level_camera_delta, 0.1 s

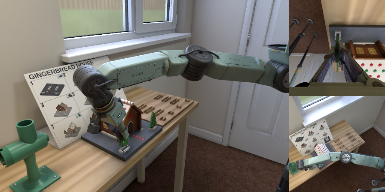R -71 382 593, 28 88 38, -81 1 58, 8. Base. Camera 475, 0 38 92, 100 0 0

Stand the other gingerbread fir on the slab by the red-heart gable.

R497501502500499501501 B500500500
